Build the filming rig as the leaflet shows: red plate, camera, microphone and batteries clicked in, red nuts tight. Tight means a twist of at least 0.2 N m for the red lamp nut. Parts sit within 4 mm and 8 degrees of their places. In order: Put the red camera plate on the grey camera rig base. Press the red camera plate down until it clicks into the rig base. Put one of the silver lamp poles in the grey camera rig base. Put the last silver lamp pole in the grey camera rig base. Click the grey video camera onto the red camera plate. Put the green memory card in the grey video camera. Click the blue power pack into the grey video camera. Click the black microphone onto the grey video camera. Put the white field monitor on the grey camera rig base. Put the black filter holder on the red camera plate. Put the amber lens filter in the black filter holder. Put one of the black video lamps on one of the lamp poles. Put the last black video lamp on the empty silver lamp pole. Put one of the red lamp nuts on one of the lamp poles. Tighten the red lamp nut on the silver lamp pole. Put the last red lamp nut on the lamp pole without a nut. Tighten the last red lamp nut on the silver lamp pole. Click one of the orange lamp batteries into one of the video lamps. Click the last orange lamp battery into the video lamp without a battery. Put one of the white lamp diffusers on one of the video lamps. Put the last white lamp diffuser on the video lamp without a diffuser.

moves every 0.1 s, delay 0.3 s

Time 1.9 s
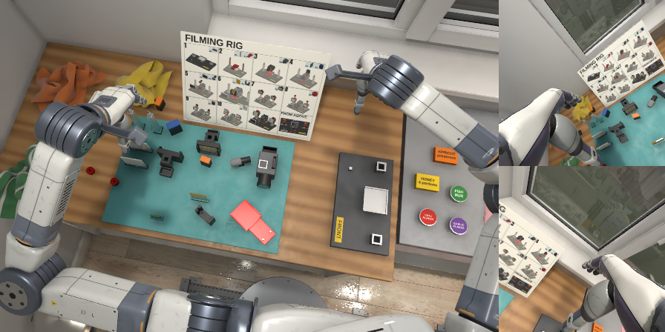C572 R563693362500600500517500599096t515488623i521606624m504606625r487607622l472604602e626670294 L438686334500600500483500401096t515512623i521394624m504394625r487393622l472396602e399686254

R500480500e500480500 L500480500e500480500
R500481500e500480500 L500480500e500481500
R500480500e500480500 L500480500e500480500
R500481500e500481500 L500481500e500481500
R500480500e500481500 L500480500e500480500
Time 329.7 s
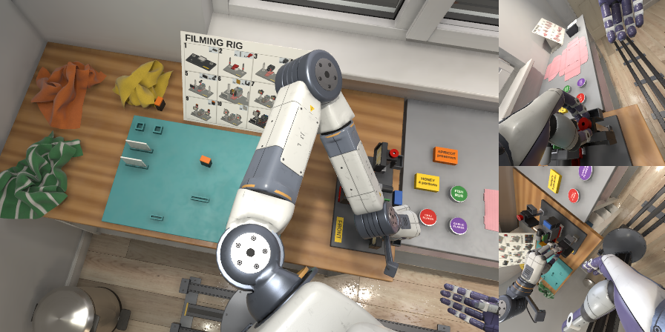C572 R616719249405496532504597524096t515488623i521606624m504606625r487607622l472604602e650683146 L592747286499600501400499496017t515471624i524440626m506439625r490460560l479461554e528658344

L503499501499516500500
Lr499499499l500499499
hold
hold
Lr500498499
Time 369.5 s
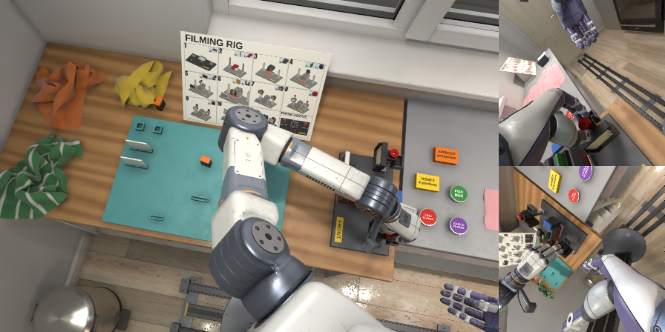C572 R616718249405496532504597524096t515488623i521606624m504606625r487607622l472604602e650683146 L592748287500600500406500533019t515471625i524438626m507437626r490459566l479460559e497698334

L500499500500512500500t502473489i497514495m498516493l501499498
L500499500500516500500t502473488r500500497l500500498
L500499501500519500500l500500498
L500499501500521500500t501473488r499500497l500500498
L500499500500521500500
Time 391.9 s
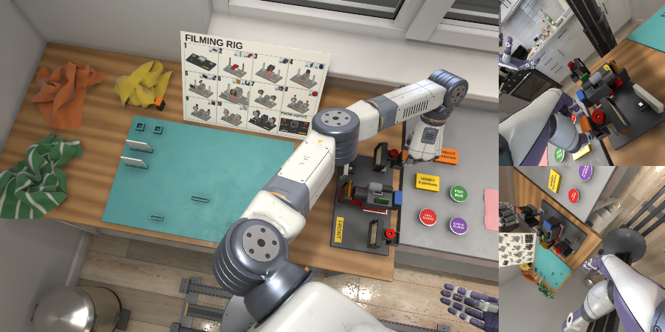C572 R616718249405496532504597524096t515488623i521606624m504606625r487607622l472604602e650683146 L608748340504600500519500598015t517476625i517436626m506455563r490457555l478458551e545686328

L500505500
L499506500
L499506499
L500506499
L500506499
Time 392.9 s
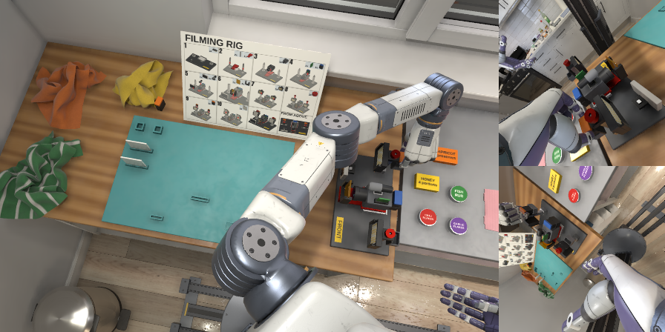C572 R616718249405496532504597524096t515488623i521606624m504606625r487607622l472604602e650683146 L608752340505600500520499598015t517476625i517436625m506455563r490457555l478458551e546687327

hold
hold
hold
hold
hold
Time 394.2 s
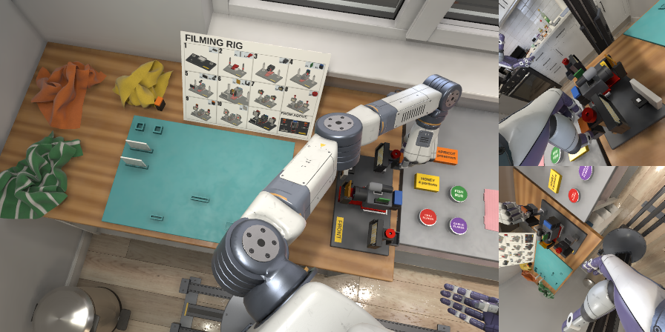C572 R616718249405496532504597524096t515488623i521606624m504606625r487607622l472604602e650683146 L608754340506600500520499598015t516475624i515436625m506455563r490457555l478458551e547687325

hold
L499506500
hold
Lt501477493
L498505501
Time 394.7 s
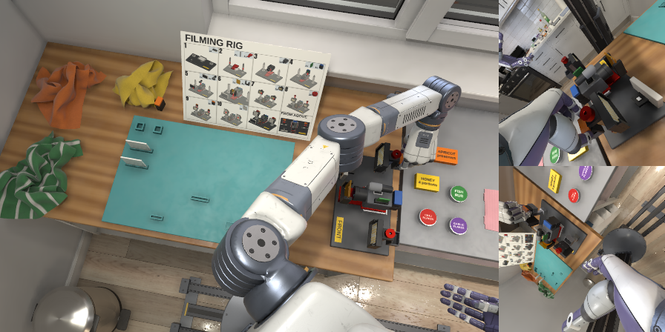C572 R616718249405496532504597524096t515488623i521606624m504606625r487607622l472604602e650683146 L608755340506600499520499598015t516475624i515436625m506455563r490457555l478458551e548687325

hold
hold
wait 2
Le501507495
hold
Le502510492
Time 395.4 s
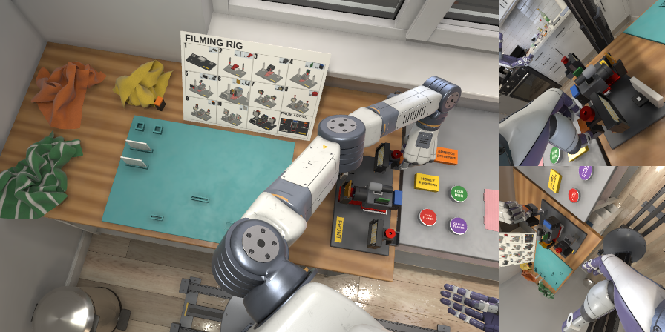C572 R616718249405496532504597524096t515488623i521606624m504606625r487607622l472604602e650683146 L608755340506600500520499598015t516475624i515436625m506455563r490457555l478458551e548687325

hold
hold
hold
hold
L498503501t500487497i502513496
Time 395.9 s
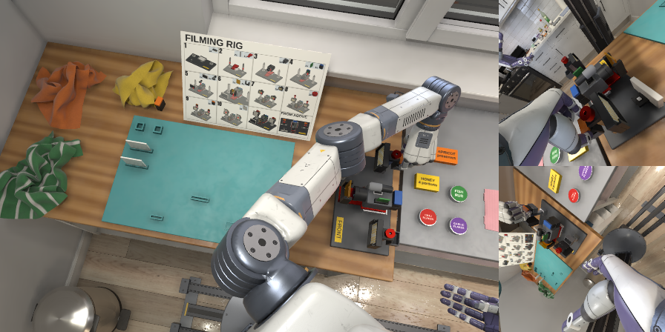C572 R616718249405496532504597524096t515488623i521606624m504606625r487607622l472604602e650683146 L608755340506600499520499598015t515475624i515436625m506455563r490457555l478458551e549690323

L498501501500500500500t500499500i500501500
L498500501t500502500i500498500
L499498501t500504500i500496500
L499493500t500508500i500489500m500500502r500501502l500501501
L500486499t500510500i500487500m500501505r500501504l500502504
L500479499t500505500i500492500m500502507r500502507l501503504
L498475501500499500500t500501500m500501507l501501505
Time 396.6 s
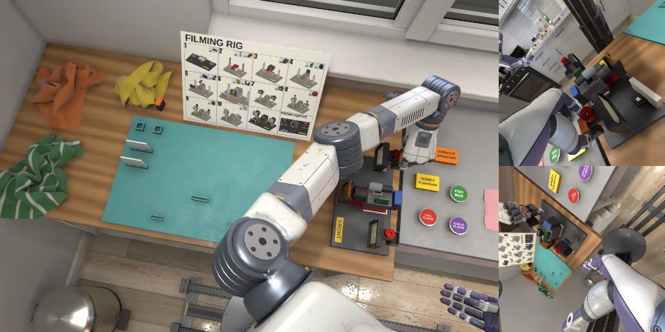C572 R616718249405496532504597524096t515488623i521606624m504606625r487607622l472604602e650683146 L608755340506600500520499598019t515478624i515433626m506455563r490457555l478458551e548690323

L482476506500495500500t500498500m500500506e469504518
L465480511500490500500m500499504r500500502l500500503e450514520
L453489515500484501500r500500502l500501502
L452495516499481500500r500500502l500500502
L454500515499479500500m500500501r500500502
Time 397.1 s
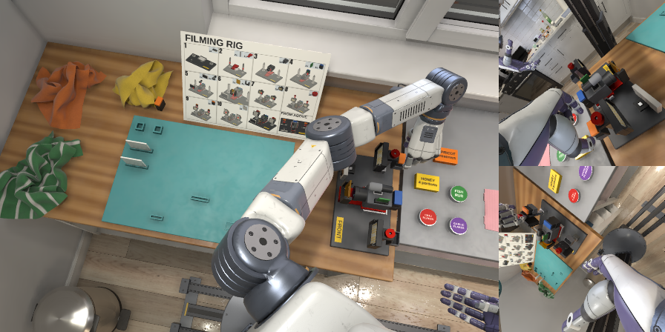C572 R616718249405496532504597524096t515488623i521606624m504606625r487607622l472604602e650683146 L607745340506600500518499598031t515485624i515422626m506457572r490460563l479460556e542691327

L456501514499479500500
L457501514500479501500
L456502514499479501500
L455501514499479500500
L453502514499478500500
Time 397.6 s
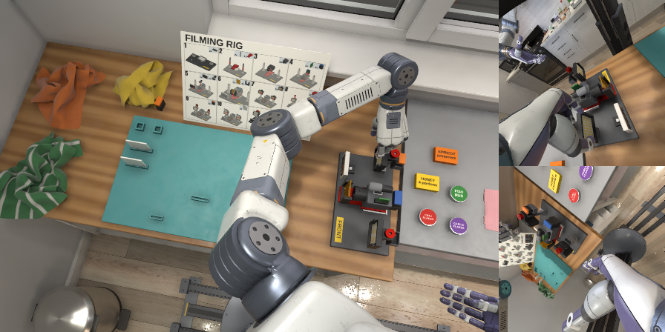C572 R616718249405496532504597524096t515488623i521606624m504606625r487607622l472604602e650683146 L584742347506600502488499599030t515484624i515422626m506456574r490460565l478461559e513699333

L455501514500479500500
L456502514500479501500
L456501515500479501500
L456501515499479500500
L455501514499479500500
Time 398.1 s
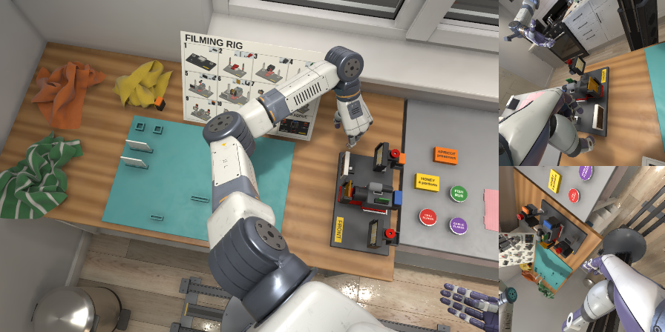C572 R616718249405496532504597524096t515488623i521606624m504606625r487607622l472604602e650683146 L563743354504600503454500589030t515484624i515422626m506456574r490460566l478461559e487700331

L455501513500479500500
L455501514500479500500
L456502515500479500500
L457502515499479500500
L457503515500479500500
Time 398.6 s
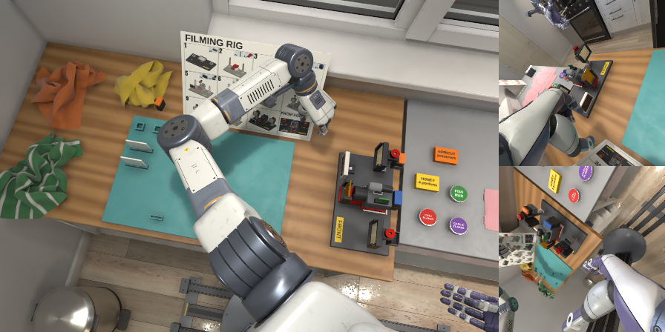C572 R616718249405496532504597524096t515488623i521606624m504606625r487607622l472604602e650683146 L539743361502600503424500565030t515484624i515422626m506456574r490460566l478461559e459692325

L457503515500479500500
L456504514500479500500
L457504514499479500500
L456504514500479501500
L456504514500479501500
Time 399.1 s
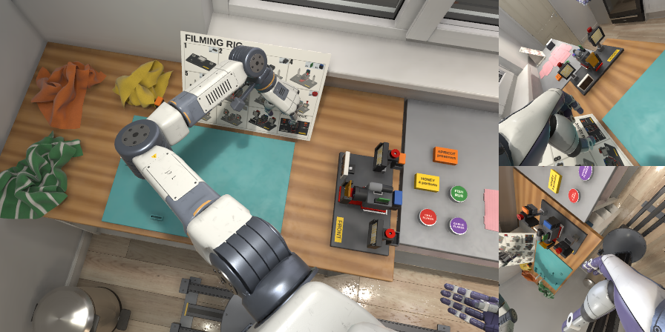C572 R616718249405496532504597524096t515488623i521606624m504606625r487607622l472604602e650683146 L518744368502600503406500534030t515484624i515422626m506456574r490460566l478461559e443684316

L456504513500479501500e484503476
L456503514500479500500e487503479
L455503515500479500500
L455504515500479500500
L456505514500479500500
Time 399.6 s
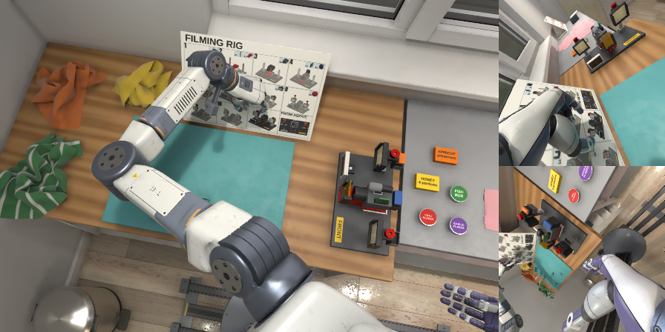C572 R616719249405496532504597524096t515488623i521606624m504606625r487607622l472604602e650683146 L499746374501600503400501503030t515484624i515422626m506456574r490460566l478461559e437686306

L456504514500479500500
L457504513499479500500
L456503513499479501500e494498489
L455504513500479501500e495498491
L455503514500478500500e496499493
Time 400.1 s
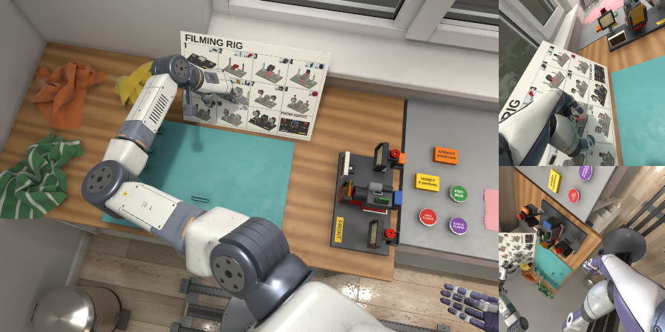C572 R616718249405496532504597524096t515488623i521606624m504606625r487607622l472604602e650683146 L477748381500600503405501468030t515484624i515422626m506456574r490460566l478461559e433688297

L456504515500479500500e498500495
L457504515500479500500e499500498
L458505516500479501500e500499500
L459505515500479500500e501499502
L459506515501479500500e501499504
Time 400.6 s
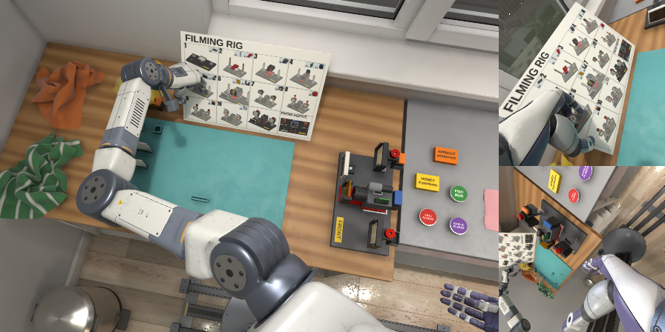C572 R616719249405496532504597524096t515488623i521606624m504606625r487607622l472604602e650683146 L454749388500600502425501434030t515484624i515422626m506456574r490460566l478461559e431688293

L458511514501479500500
L460517513500480501500
L469526510500484501500
L479532508500489501500
L490530504500494500500
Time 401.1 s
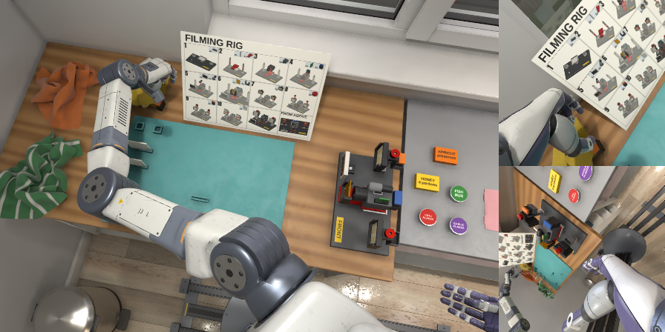C572 R616718249405496532504597524096t515488623i521606624m504606625r487607622l472604602e650683146 L435752394500600502449501414030t515484624i515422626m506456574r490460566l478461559e431688295

L497520501
L500510499
hold
hold
hold
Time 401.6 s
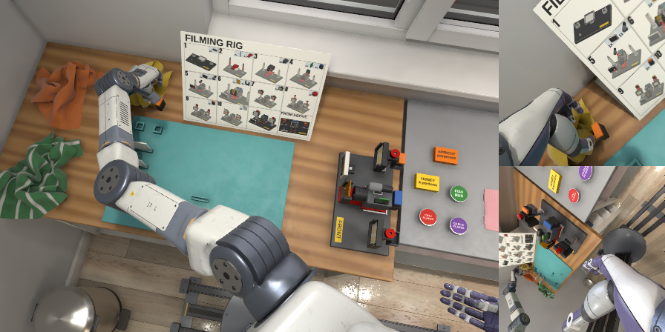C572 R616718249405496532504597524096t515488623i521606624m504606625r487607622l472604602e650683146 L426764397500600501465501406030t515484624i515422626m506456574r490460566l478461559e437693300

hold
L498511501
L497521500499501500500
L498528500
L500525500
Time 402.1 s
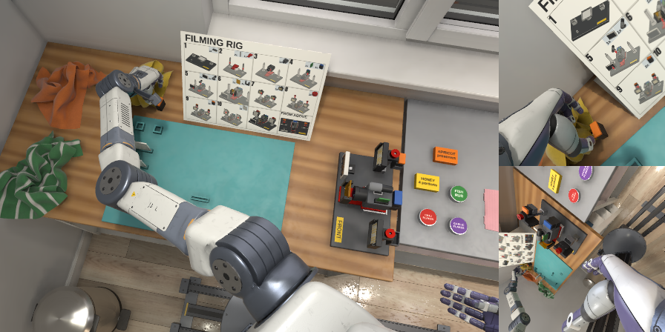C572 R616718249405496532504597524096t515488623i521606624m504606625r487607622l472604602e650683146 L426766397499600501464501407030t515484624i515422626m506456574r490460566l478461559e437693300

L500520500
L500513500500500500500
L500506500
hold
hold
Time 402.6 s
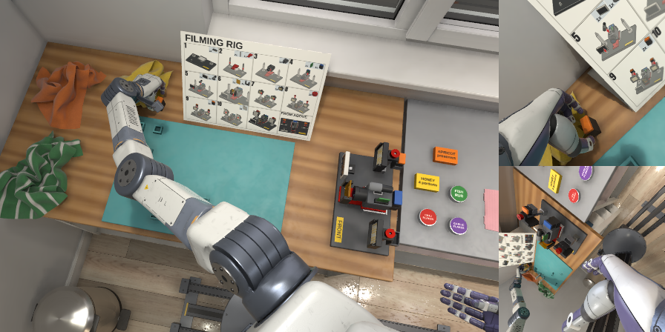C572 R616718249405496532504597524096t515488623i521606624m504606625r487607622l472604602e650683146 L425777397500600500464500407030t515484624i515422626m506456574r490460566l478461559e445698307

Lt500495500i500506500
hold
Li500506500
Lt500497500i500506500
Lt500497500i500506500
Lt500497500i500506500
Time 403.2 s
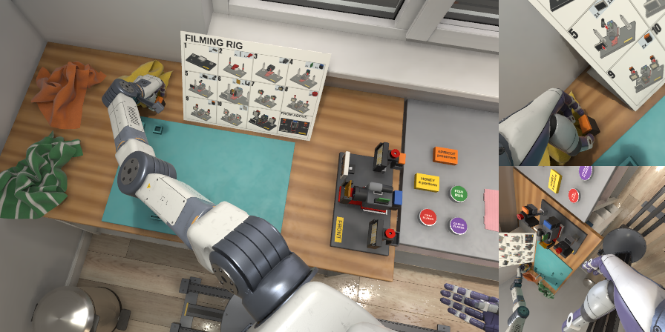C572 R616718249405496532504597524096t515488623i521606624m504606625r487607622l472604602e650683146 L425778397500600500464500407024t515480624i515427626m506456574r490460566l478461559e446698308

Lt499496500i500506500
Li500506500
Lt500497499i501506498
Lt501488497i502513495m500500497r500500498l501500499
Lt502479494i503520492r500500497l501500497
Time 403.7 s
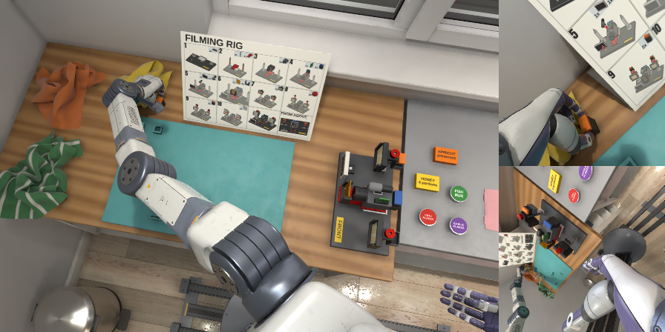C572 R616718249405496532504597524096t515488623i521606624m504606625r487607622l472604602e650683146 L425778397500600500464500407017t515477624i515434626m506456574r490460566l478461559e446698308

Lt502476493i503521492m500500497
Lm500500497r500500497
Lt503477494m500500497r500500497l500500498
Lm500500497l500500498
Lm500500497r500500497l500499498
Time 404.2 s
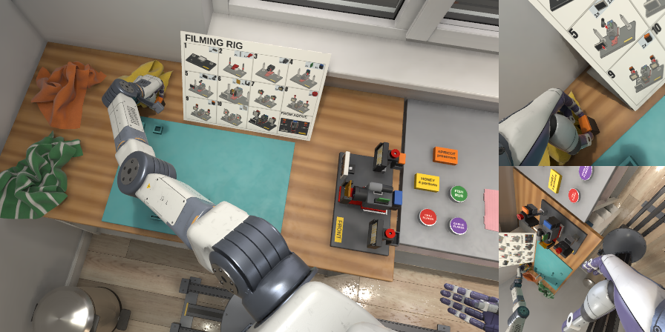C572 R616718249405496532504597524096t515488623i521606624m504606625r487607622l472604602e650683146 L425778397500600500464500407015t515476624i515436625m506456571r490460563l479460556e446698308

hold
Lm500500497r500499497l500499498
L500498500
L500495500m500500497r499499498l500499498
L500491500
L499487500
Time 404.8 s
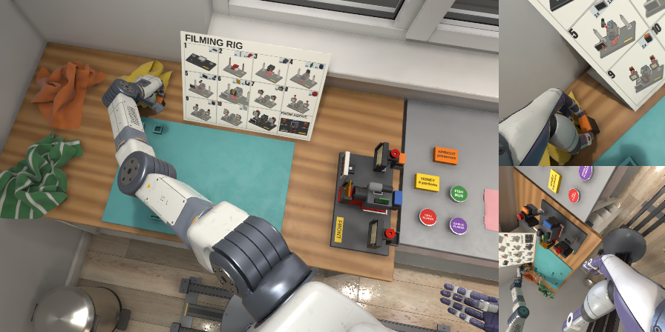C572 R616718249405496532504597524096t515488623i521606624m504606625r487607622l472604602e650683146 L425778397500600500464500407015t516476624i515436625m507456566r491459559l479459553e446698308

L499483500i504520493m500499499r500499499
L499480500
L500481500
L500484500
L501490500
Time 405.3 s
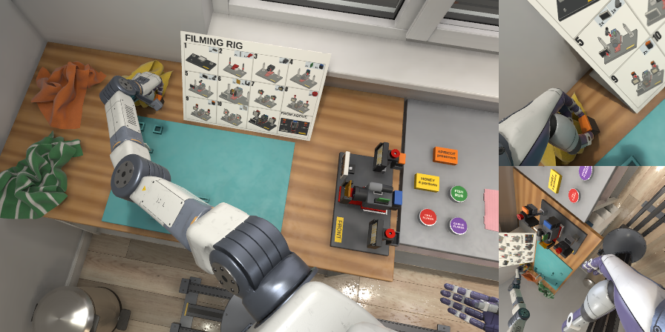C572 R616718249405496532504597524096t515488623i521606624m504606625r487607622l472604602e650683146 L425772397499600500464500407015t516476624i516436625m507455563r490458556l478458552e441696304

hold
hold
L500499500
hold
hold
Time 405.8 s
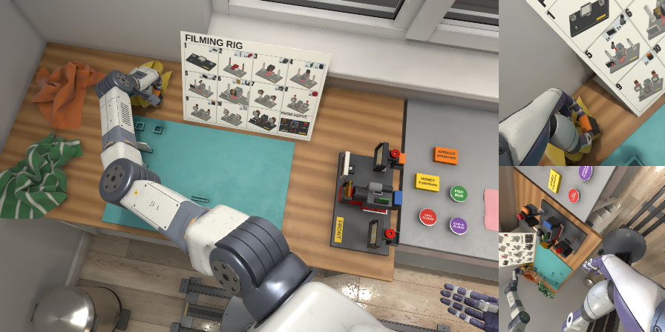C572 R616718249405496532504597524096t515488623i521606624m504606625r487607622l472604602e650683146 L425767397499600500464500407015t516476624i517436625m507455563r490458556l478458551e439694302

L500495500
L503490499500501500500e492492496
L514483492500504500500
L528480483500508500500
L537482475500514500500
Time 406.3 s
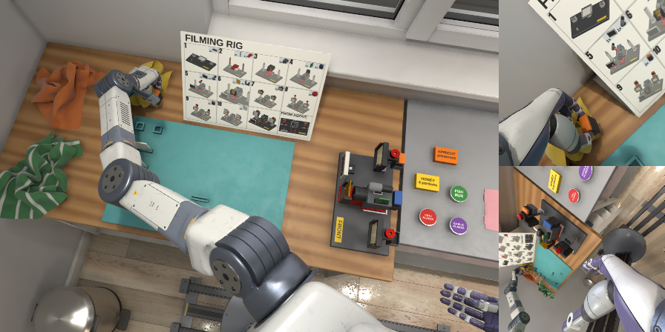C572 R616718249405496532504597524096t515488623i521606624m504606625r487607622l472604602e650683146 L425765397500600500464500407015t516476624i517436625m507455563r490458556l478458551e438694302

L540488472500518499500t504478494r500499500l500500499
L541492472500520499500
L542494472499521499500
L541494472499521500500e494498486
L540493472500521500500e495498488
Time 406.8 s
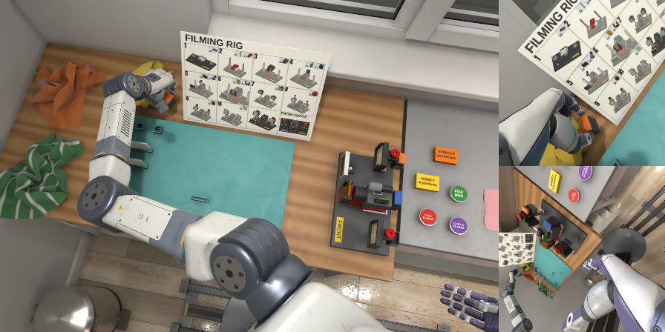C572 R616718249405496532504597524096t515488623i521606624m504606625r487607622l472604602e650683146 L440758387499600501446500416015t516476624i517436625m507455563r490457556l478458551e431690291

L540493472500521500500e495497490
L541492473500521499500e497498494
L542492474499522499500e499500497
L542493474499522499500e504509496
L541494475500521500500e505511498
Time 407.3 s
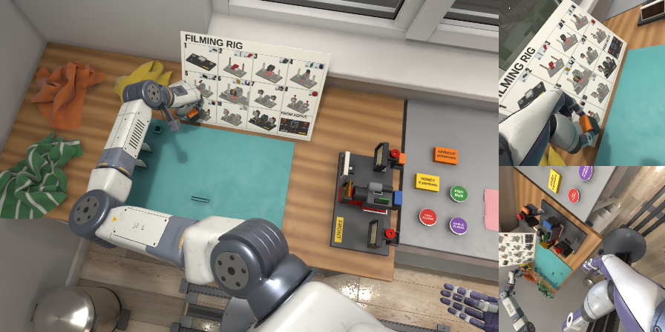C572 R616719249405496532504597524096t515488623i521606624m504606625r487607622l472604602e650683146 L459755374499600501421500439015t517476624i517436625m507455563r490457556l478458551e428690283

L540494474500520500500
L540493473500521500500
L541493473499521499500
L541494474499521499500
L540494474499521500500
